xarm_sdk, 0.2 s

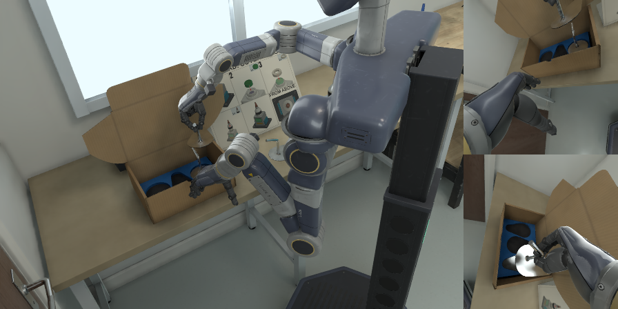R 528 58 1086, -7 -4 -100, 86 51 -8, 0, tips 15 38 124, 24 52 125, 6 53 125, -11 43 56, -22 42 51. L 360 224 998, 0 0 -100, -100 0 0, 96, tips 15 12 123, 21 -106 124, 4 -106 125, -13 -107 122, -28 -104 102. Base. Camera -180 876 1807, 46 -64 -62, -85 -51 -11
right.set_servo_cartesian([527.5, 58.4, 1085.7, -175.3, 0.2, 120.5])
right.set_gripper_position(1)
right.move_thumb(15.2, 37.6, 124.2)
right.move_index(23.6, 52.1, 125.4)
right.move_middle(6.1, 53.5, 124.9)
right.move_ring(-10.6, 43.1, 55.6)
right.move_little(-22.1, 41.6, 51.0)
left.set_servo_cartesian([360.1, 223.8, 997.7, 179.9, 0.1, -90.0])
left.set_gripper_position(850)
left.move_thumb(15.0, 12.0, 123.1)
left.move_index(21.1, -105.7, 124.2)
left.move_middle(4.0, -106.2, 125.3)
left.move_ring(-12.6, -106.9, 121.5)
left.move_little(-28.2, -104.4, 102.2)
base.move(0.0, 0.0, 0.0)

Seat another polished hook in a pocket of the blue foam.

right.set_servo_cartesian([547.9, 94.1, 1052.0, -175.7, -0.1, 130.0])
right.set_gripper_position(0)
right.move_thumb(14.4, 47.9, 120.9)
right.move_index(22.6, 48.6, 124.1)
right.move_middle(5.6, 45.7, 120.5)
right.move_ring(-10.8, 43.4, 55.1)
right.move_little(-21.5, 40.8, 51.1)
left.set_servo_cartesian([360.0, 223.8, 997.4, 179.9, 0.1, -90.0])
base.move(0.0, -0.1, 0.0)
